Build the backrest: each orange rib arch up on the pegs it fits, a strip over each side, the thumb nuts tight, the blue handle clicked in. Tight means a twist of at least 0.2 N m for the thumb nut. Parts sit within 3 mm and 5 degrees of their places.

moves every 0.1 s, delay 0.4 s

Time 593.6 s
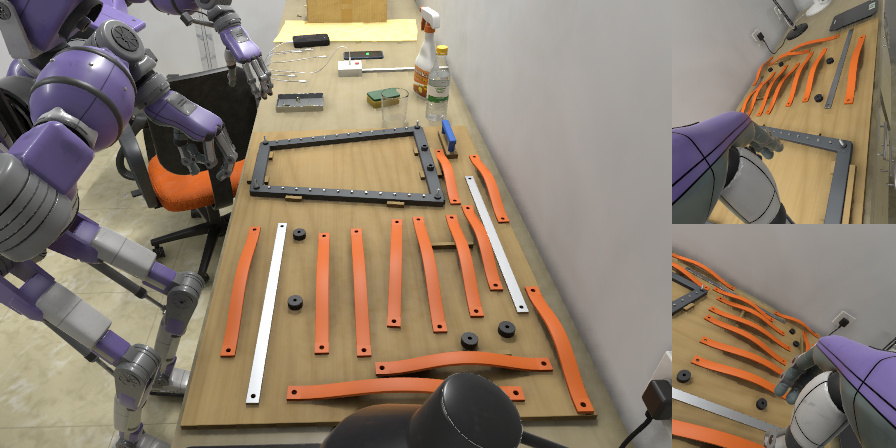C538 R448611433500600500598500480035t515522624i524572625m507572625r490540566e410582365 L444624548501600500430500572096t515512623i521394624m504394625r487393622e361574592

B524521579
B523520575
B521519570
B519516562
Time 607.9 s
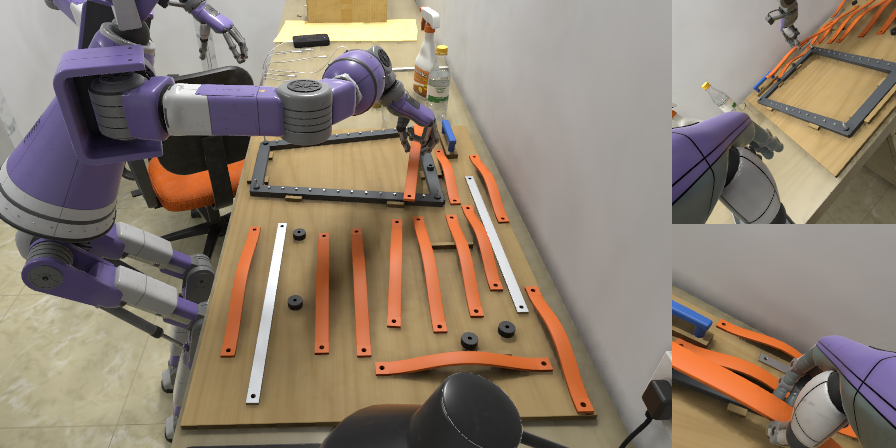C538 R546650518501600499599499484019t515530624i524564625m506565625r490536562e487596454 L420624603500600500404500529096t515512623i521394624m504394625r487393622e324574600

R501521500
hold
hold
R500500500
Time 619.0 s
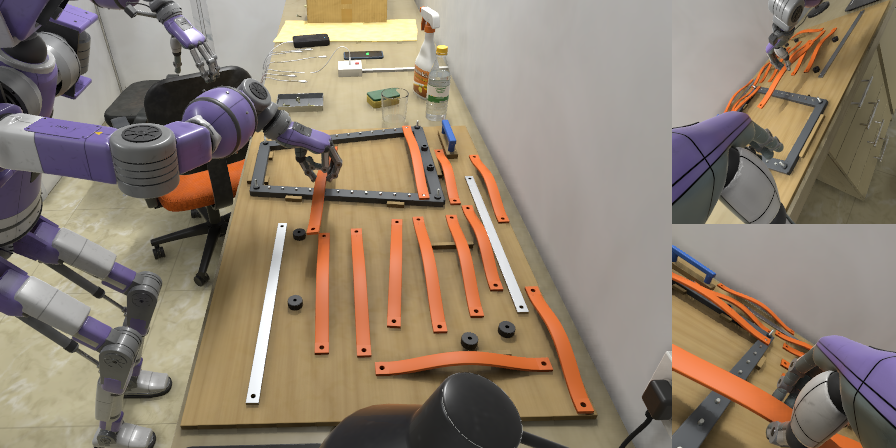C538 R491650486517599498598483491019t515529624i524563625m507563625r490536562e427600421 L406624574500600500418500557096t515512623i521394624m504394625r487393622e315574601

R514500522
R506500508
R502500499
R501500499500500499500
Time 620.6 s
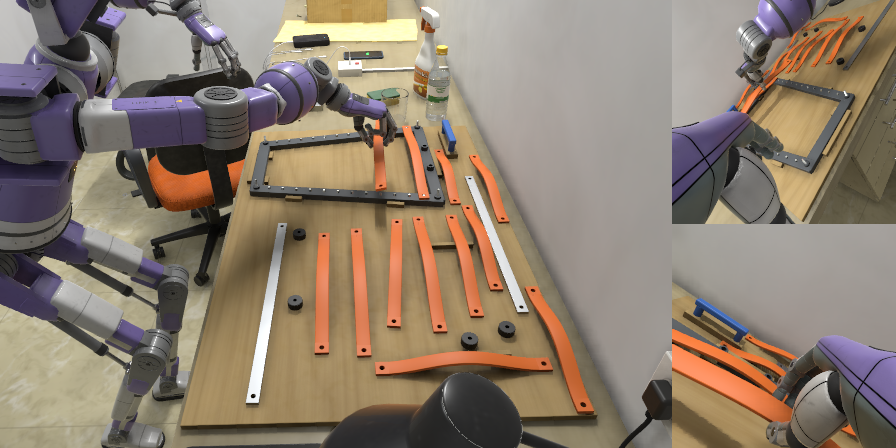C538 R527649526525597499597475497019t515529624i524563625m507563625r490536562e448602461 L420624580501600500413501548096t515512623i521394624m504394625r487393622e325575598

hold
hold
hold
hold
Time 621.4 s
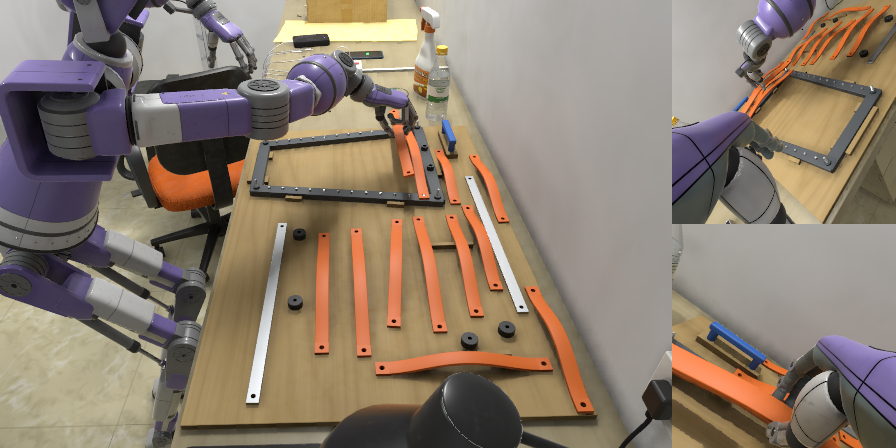C538 R538650536525597500597475502019t515529624i524563625m507563625r490536562e467602468 L429624584500600500410500543096t515512623i521394624m504394625r487393622e334574596

R501528501
R501521501
R500512500500500500500
R500505500
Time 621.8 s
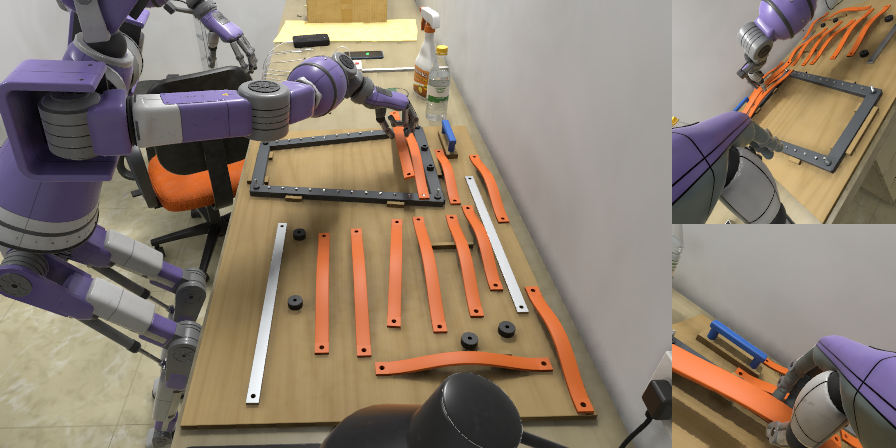C538 R538652536525597500597475502019t515529624i524563625m507563625r490536562e467603468 L429624584500600500410500543096t515512623i521394624m504394625r487393622e334574596

hold
R500500500
hold
R500502499501500500500
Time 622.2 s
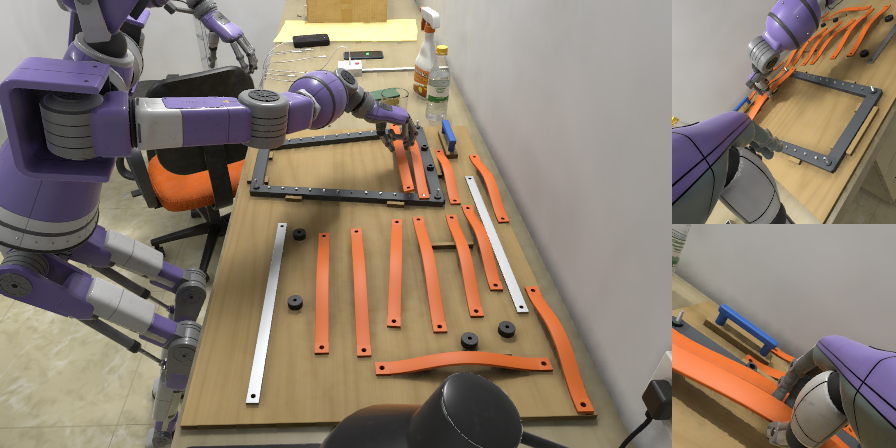C538 R538660536525597500597475502019t515529624i524563625m507563625r490536562e465608470 L429624584500600500410500543096t515512623i521394624m504394625r487393622e334574596

R500503498503500500500
R500504498
R500504498
R500504500
R500504500
hold
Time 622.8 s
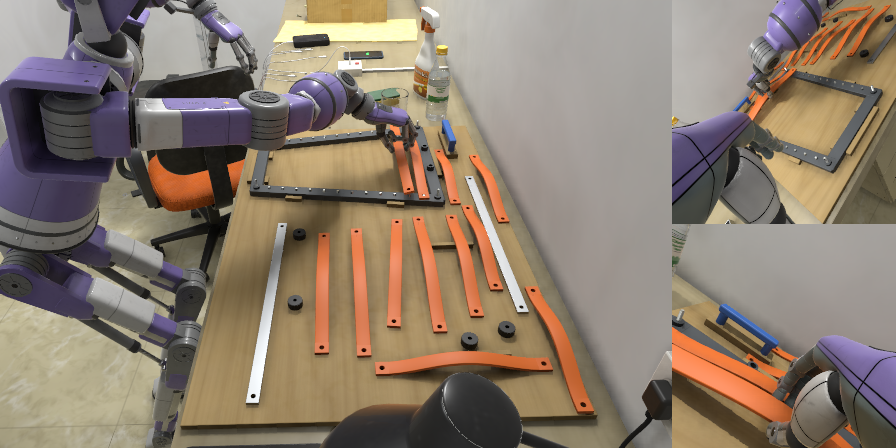C538 R538661536525597502597475502019t515529624i524563625m507563625r490536562e466608469 L429624584500600500410500543096t515512623i521394624m504394625r487393622e334574596

hold
hold
Rt500506499i500497499m500497499r500499501
Rt499500500i500499500m500499500r500500499
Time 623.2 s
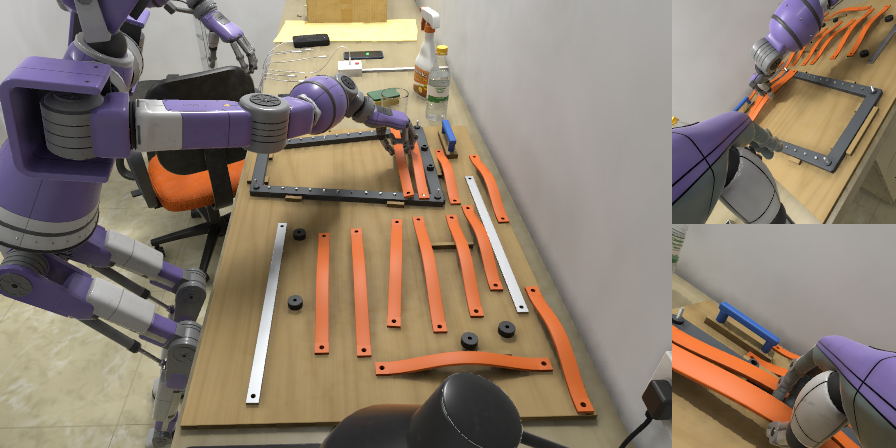C538 R538662536525597503597475502019t515529624i524563625m507563625r490536562e465609469 L429624584500600500410500543096t515512623i521394624m504394625r487393622e334574596

Rt500499500i500501500m500501500r500501500
Rt500499500i500502500m500502500r500501500
R500498500t500499500i500503500m500503500
R500493499t500498500i500503500m500503500
R499478494t500495500i500505500m500506500r500501501
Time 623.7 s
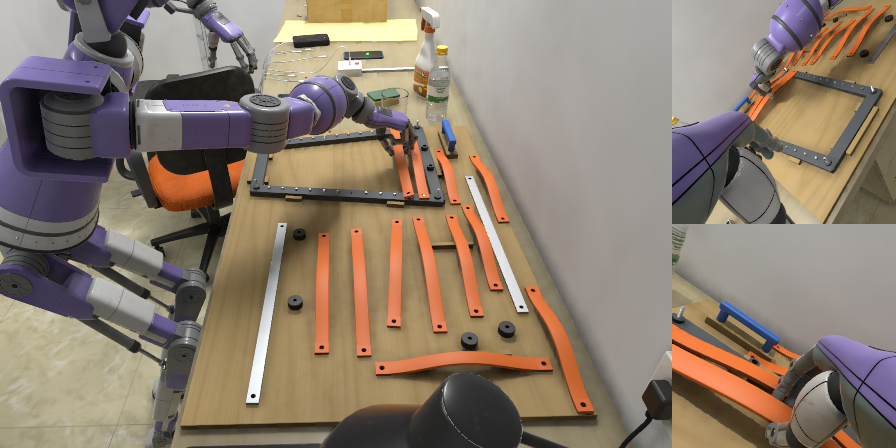C538 R538662536525597503597475502021t515528624i524564625m507563625r490536563e465609469 L429624584500600500410500543096t515512623i521394624m504394625r487393622e334574596

R497467486500500501500i500505500r500502502e512480477
R493473469500500502500r500503503e516482458
R489489453499500504500m499501500e515489445
R487498442499500505500
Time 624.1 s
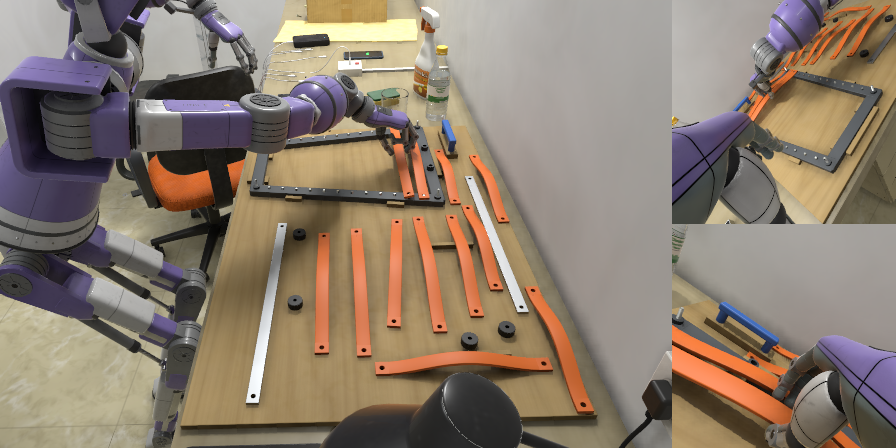C538 R538661536525597503597475502025t515526624i524567625m507567625r490537563e466609468 L429624584500600500410500543096t515512623i521394624m504394625r487393622e334574596

R486499442499500504500
R485500441499500504500
R486501443500500505500e496496443
R487501442500501505500e492494445
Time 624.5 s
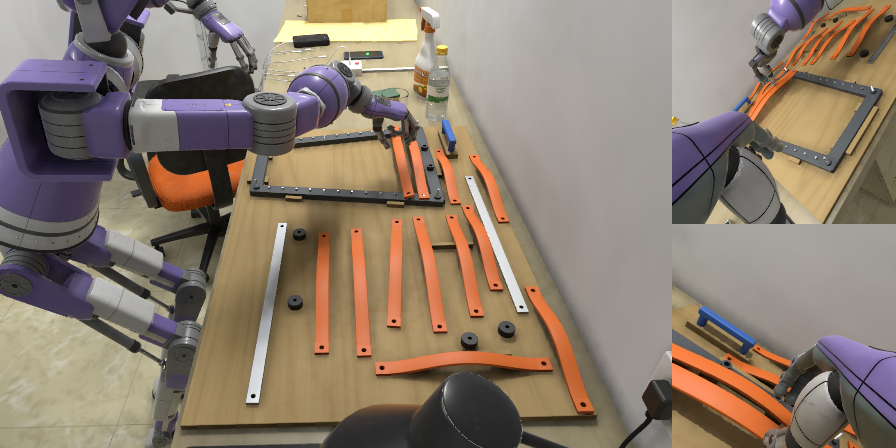C538 R535652524522597502597477502034t515522624i524572625m507572625r490540565e471603453 L429624584500600500410501543096t515512623i521394624m504394625r487393622e334575596

R486500441499501505500e487495445
R486501442499500505500e483495446
R486501442499500505500
R486501442499500504500
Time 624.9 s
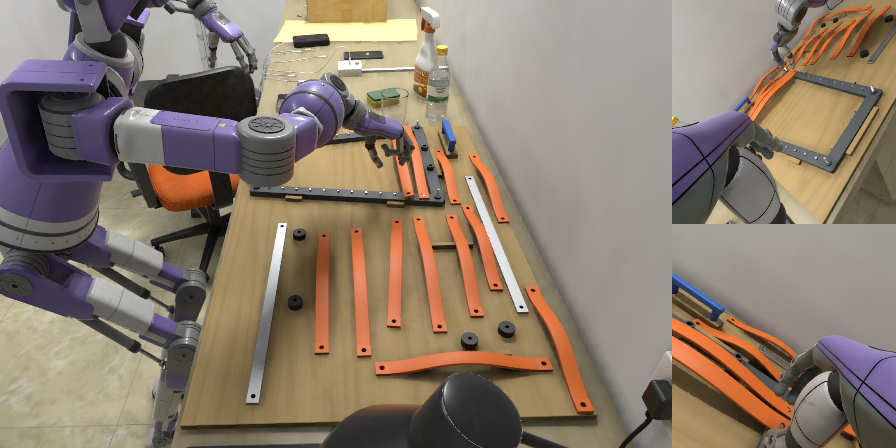C538 R530652504519598502598481502035t515522624i524572625m506572625r490540566e471602428 L429624584501600500410501543096t515512623i521394624m504394625r487393622e334575596

R486500441499500504500
R486501443500500505500e470492456
R486500443500501505500
R487500443499501504500
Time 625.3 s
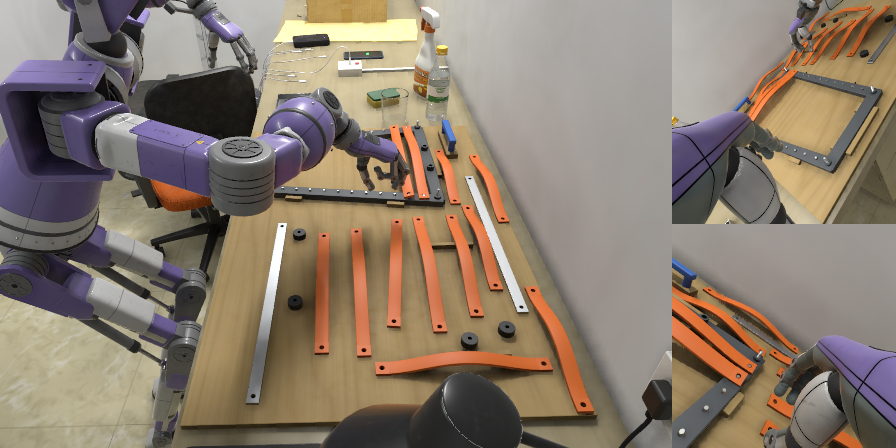C538 R523652477512599501599488501035t515522624i524572625m506572625r490540566e465600406 L429624584500600500410501543096t515512623i521394624m504394625r487393622e334575596

R487500443499500504500
R487503444499500504500
R488508449500500503500
R492519466500500502500
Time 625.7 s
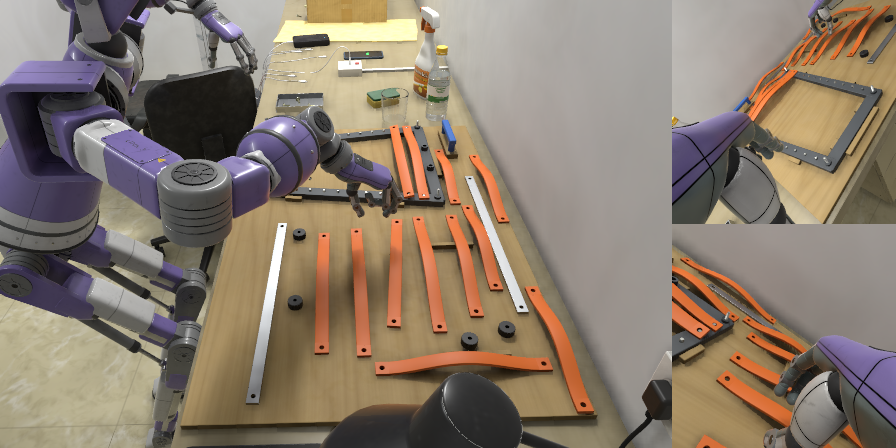C538 R516652453506600501600494501035t515522624i524572625m506572625r490540566e452598386 L429624584501600500410501543096t515512623i521394624m504394625r487393622e334575596

R496526484
R499519496
R500508499
hold
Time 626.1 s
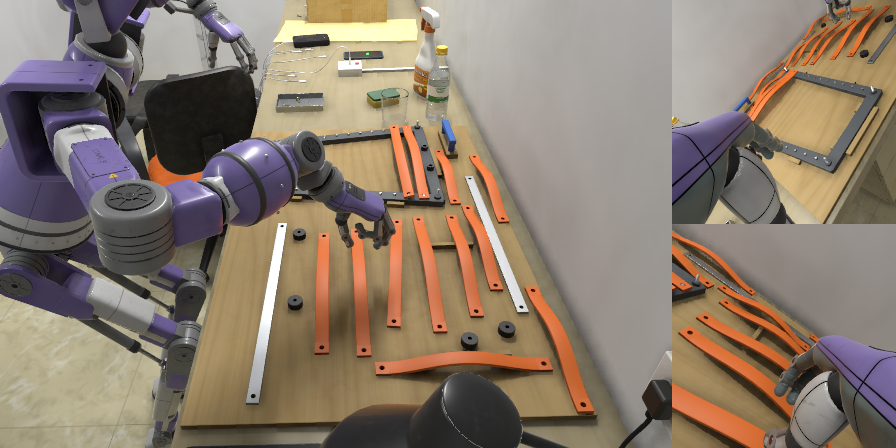C538 R511653433502600500600498501035t515522624i524572625m506572625r490540566e436597373 L429624584501600500410501543096t515512623i521394624m504394625r487393622e334575596

hold
R500508500500501501500
R500516499
R500518499500501501500e504503503
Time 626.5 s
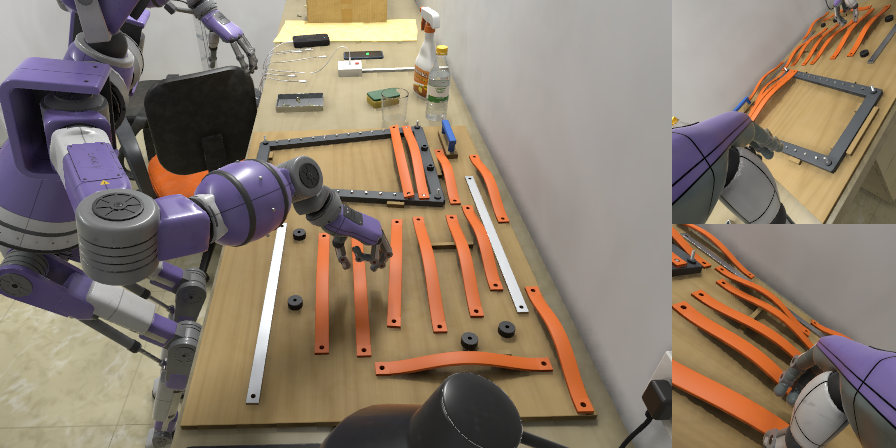C538 R510661427501600500600499501035t515522624i524572625m506572625r490540566e433599372 L429624584500600500410500543096t515512623i521394624m504394625r487393622e334575596

R500515499e503501502
hold
R500503500
hold
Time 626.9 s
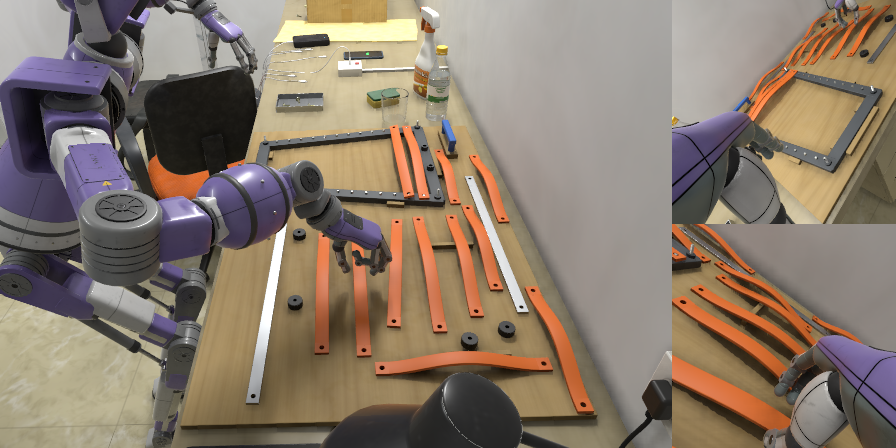C538 R509664426500600500600500500035t515522624i524572625m506572625r490540566e434600372 L429624584500600500410500543096t515512623i521394624m504394625r487393622e334575596

hold
Rt500506500i500496500m500496500
R500501500
Rt500505500i500496500m500496500
Rt500505500i500496500m500496500
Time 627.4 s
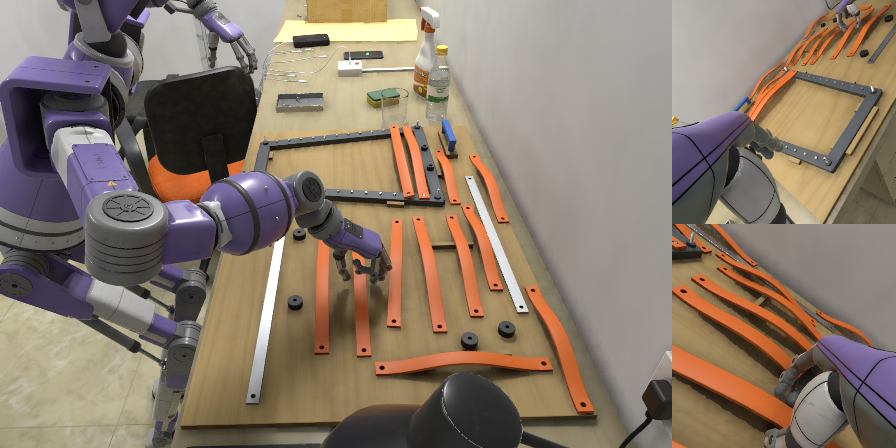C538 R509668426499600500600501500035t515522624i524572625m506572625r490540566e435600373 L429624584500600500410500543096t515512623i521394624m504394625r487393622e334574596

Ri500496500m500496500
Rt500504500i500496500m500496500
Rt500502499i500499500m500499500
Rt501507498i499498499m500498499r500500499
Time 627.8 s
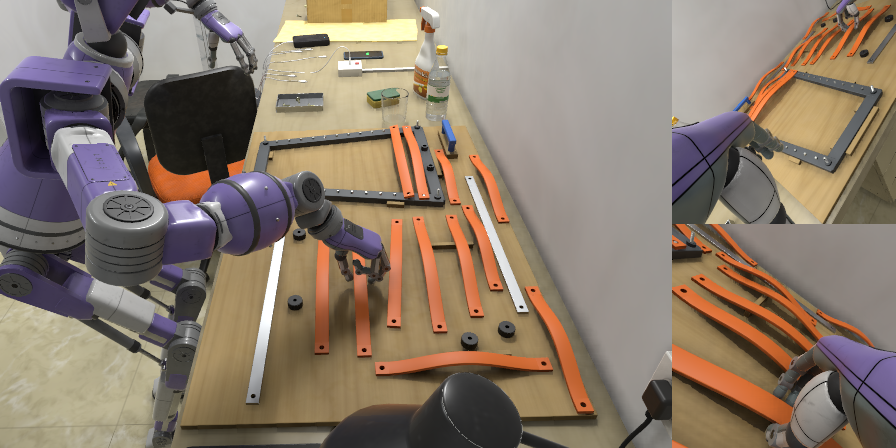C538 R510668426499600500600501500025t515528625i524567625m506567625r490540566e435600373 L429624584500600500410500543096t515512623i521394624m504394625r487393622e334574596

Rt501512497i499496499m500496498r500500497
Rt501513496i499494498m500494497
Rm500494498r500498499
Rr500498499
Rr500498499
Rr500498499
